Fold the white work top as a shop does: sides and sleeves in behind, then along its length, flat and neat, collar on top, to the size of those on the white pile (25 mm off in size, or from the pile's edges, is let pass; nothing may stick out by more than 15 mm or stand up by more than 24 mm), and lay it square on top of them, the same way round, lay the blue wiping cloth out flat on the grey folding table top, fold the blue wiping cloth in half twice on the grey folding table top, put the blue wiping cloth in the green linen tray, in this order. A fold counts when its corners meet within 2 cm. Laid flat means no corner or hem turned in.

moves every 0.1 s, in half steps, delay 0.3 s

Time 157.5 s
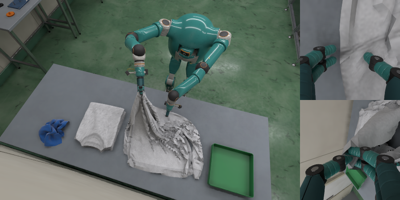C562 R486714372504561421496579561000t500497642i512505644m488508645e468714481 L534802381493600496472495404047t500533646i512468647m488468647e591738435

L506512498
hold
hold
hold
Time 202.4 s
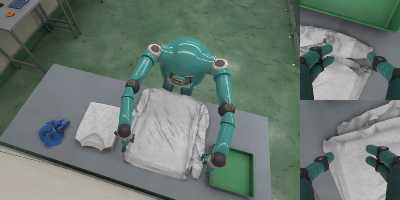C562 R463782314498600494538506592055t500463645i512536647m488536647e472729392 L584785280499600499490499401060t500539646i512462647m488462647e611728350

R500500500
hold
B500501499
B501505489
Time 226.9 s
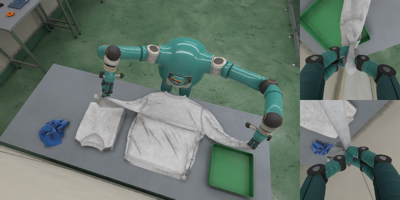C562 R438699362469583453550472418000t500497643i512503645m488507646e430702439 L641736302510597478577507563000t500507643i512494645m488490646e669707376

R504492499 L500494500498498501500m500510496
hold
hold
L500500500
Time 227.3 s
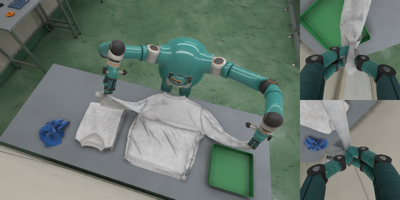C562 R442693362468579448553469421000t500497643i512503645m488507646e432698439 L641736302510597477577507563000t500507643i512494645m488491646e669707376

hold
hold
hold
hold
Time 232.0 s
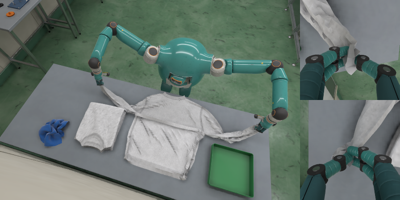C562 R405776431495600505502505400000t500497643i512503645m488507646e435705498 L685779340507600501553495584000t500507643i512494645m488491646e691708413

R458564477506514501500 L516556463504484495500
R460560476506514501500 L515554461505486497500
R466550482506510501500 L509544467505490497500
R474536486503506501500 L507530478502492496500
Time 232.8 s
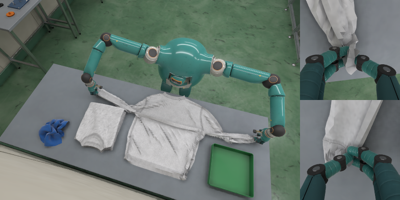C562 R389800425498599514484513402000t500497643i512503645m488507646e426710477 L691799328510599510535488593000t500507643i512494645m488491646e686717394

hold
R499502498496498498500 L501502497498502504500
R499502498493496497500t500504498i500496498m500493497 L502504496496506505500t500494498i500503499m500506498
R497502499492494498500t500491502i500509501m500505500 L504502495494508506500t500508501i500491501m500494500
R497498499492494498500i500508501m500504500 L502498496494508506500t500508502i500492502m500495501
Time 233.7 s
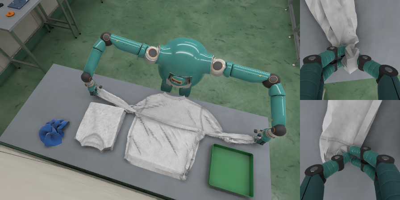C562 R389800424498600508488508401000t500491644i512509645m488509646e426710478 L692800327506600505541493591008t500513644i512488646m488487646e686717395

R509454499498464497500e507498524 L492454503498532504500i500495500
R516456494498462497500t500498500i500503500 L485458503498534504500
R525466488499462498500 L473466503499534503500
R532476483499462498500 L465478505501534502500
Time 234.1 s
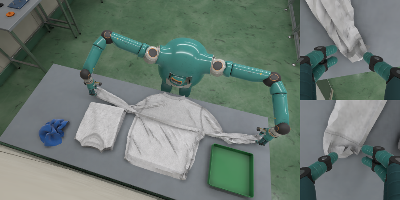C562 R389793425499600505501505400045t500468645i512530646m488530646e427709481 L692794327504600503552495585048t500533645i512468647m488469647e687715397

R539482479499462498500 L458484506501534502500
R540486478500462500500 L455488509501536502500
R542490476500462500500 L452488508500536500500
R542490476499462498500 L452488508498534501500
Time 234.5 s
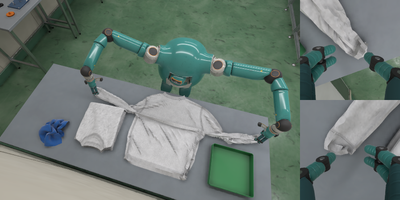C562 R394786422499600503529503404050t500466645i512533647m488533646e428708485 L687786327503600502572497570050t500534646i512467647m488467647e687713400

R541488479499462498500 L452490508499534503500
R541488479499462498500 L454490507501534502500
R540488478501462497500 L451490506501536502500
R542488476501462497500 L451490506501536502500
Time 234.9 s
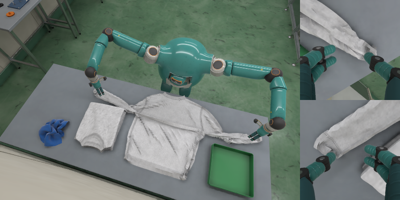C562 R403783418499600502555503417050t500466645i512533647m488533646e428708485 L677784329503600501587497548050t500534646i512467647m488467647e688712401

R542490476499462498500 L451490506501534502500
R542488476499464498500 L452490508501534502500
R542488476500464500500 L452490508499536503500
R543488478500462500500 L452490508498536501500
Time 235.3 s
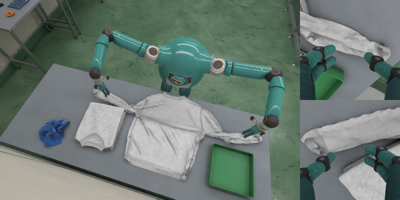C562 R412780413499600502577502436050t500466645i512533647m488533646e428708484 L667781331502600500597498524050t500534646i512467647m488467647e688711401

R541490479499462498500 L452490508500534500500
R540488478499462498500 L452488508501534502500
R540488478499462498500 L454488507501536502500
R542488476499464498500 L456490506501534502500
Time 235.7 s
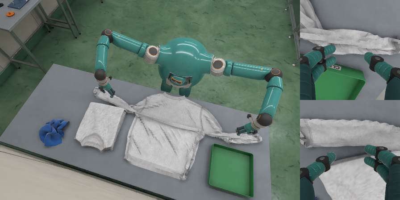C562 R422778408499600501592502460050t500466645i512533647m488533646e427708481 L656779332501600500600499497050t500534646i512467647m488467647e687711400

R534492479499470498500 L462492504500528500500e492494488
R524494486500478500500e494508484 L472494505500520500500
R513496494500488500500
L497500502501502502500
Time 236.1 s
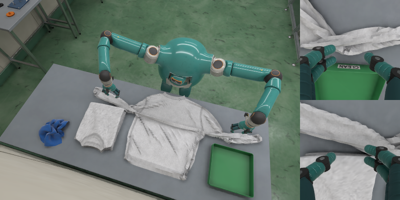C562 R430775404500600500599500487050t500466645i512533647m488533646e426708478 L646777334501600500596499472050t500534646i512467647m488467647e686712397

hold
hold
B499500500
B492501499
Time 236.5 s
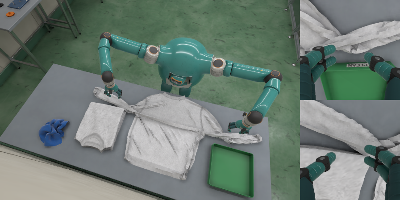C562 R434774402500600500600500497050t500466645i512533647m488533646e426709476 L642776334500600500593500463050t500534646i512467647m488467647e685711395

B480502497
B466503494
B453504493
B444504492
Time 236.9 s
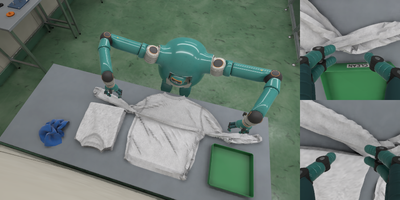C562 R434775403500600501600500497050t500466645i512533647m488533646e426709477 L643776335500600500593500463050t500534646i512467647m488467647e685711396

B440505491
B440505491
B444505491
B451504492
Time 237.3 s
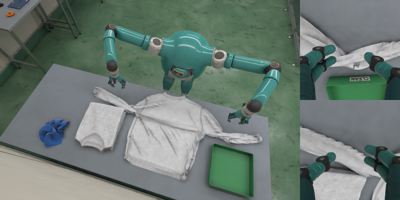C562 R440774427500600500600500495050t500466645i512533647m488533646e432709497 L647776354500600500592500461050t500534646i512467647m488467647e690711412

B462503494
B475502497
B489501499
L498504494
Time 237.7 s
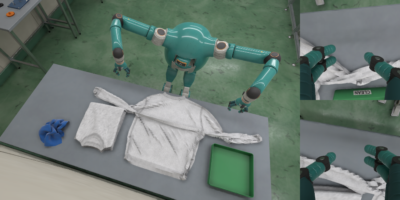C562 R447774452500600500600500492050t500466645i512533647m488533646e441709524 L652776375500600500591500459050t500534646i512467647m488467647e696711431

hold
hold
hold
hold
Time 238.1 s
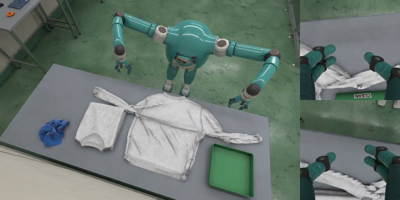C562 R448774456500600500600500492050t500466645i512533647m488533646e444709531 L653776378500600500591500458050t500534646i512467647m488467647e698711437

hold
hold
R508502494500492500500 L492502503500508500500
R517506489500482500500 L481504508500516500500
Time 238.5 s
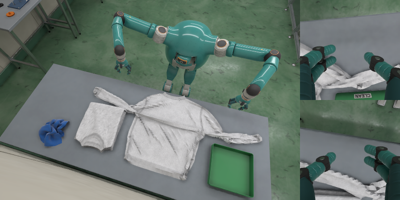C562 R448774456500600500600500492050t500466645i512533647m488533646e444709531 L653776378500600500591500458050t500534646i512467647m488467647e698711437

R528510481500472500500 L471508510500524500500
R535512477498466501500 L462510511500530500500
R538512474498464501500 L457512512497534499500
R540512473500462500500 L458512514497534499500
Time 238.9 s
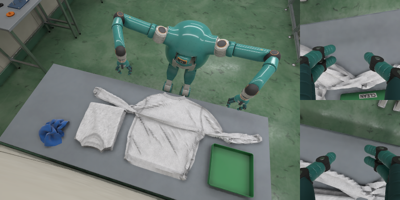C562 R450775455500600500600500501050t500466645i512533647m488533646e443709529 L650776379500600500587500451050t500534646i512467647m488467647e698711436

R540512473500462500500 L458510514500534500500
R538512474498462501500 L458510514500534500500
R538512474498462501500 L457512515500534500500
R539512476500462500500 L457512515500534500500
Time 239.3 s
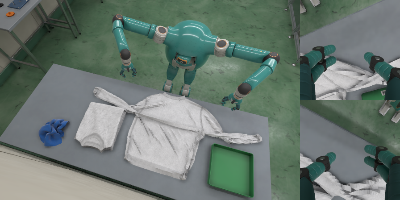C562 R459778449499600500596501528050t500466645i512533647m488533646e442709523 L641779382500600499573499431050t500534646i512467647m488467647e696712433

R538512474500462500500 L458510514498534501500
R539512472498462501500 L458510514498534501500
R540512473498462501500 L458512514500536500500
R538512474500462500500 L458512514500534500500
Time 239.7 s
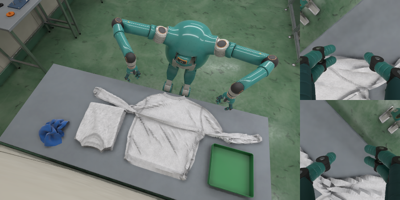C562 R467781444499600499584501554050t500466645i512533647m488533646e441710515 L632781385500600499553499415050t500534646i512467647m488467647e693714428

R538512474499462498500e504500459 L458512514498534501500e480502477
R538512474499462498500 L458512514497534499500
R539512476498462501500 L460512512499534498500
R539514476498462501500 L460514512500534500500
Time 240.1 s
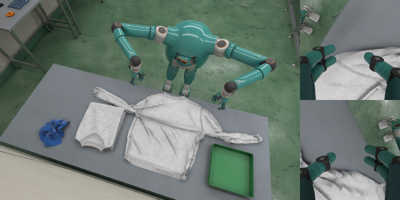C562 R475783438499600498565502576050t500466645i512533647m488533646e441712505 L623784387499600498529498404050t500534646i512467647m488467647e690716424

R538510474498462501500 L458510514498534501500
R538512474500464500500 L458510514500534500500
R538512474500464500500 L458512514500534500500
R538512474498462501500e514504457 L458512514498534501500
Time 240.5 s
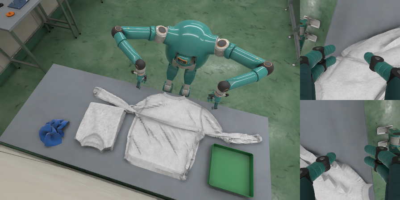C562 R484786433499600497541503591050t500466645i512533647m488533646e442713496 L614786390499600497504497400050t500534646i512467647m488467647e684717418

R538512474498462501500 L458512514498534501500e471506479
R538512474500462500500 L460510512499534498500
R538512474499462498500 L459508511497534499500
R535518477499464498500 L462516511500534500500
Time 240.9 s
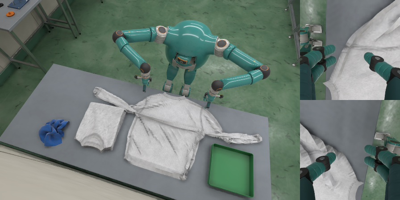C562 R492789427499600497514503599050t500466645i512533647m488533646e445715486 L605789393498600497478496403050t500534646i512467647m488467647e679720413

R532518479498468501500 L466518511500530500500
R527522482498474501500 L472522509500522500500
R520530487500486500500 L480528506500512500500
R514534488500496500500 L483534504
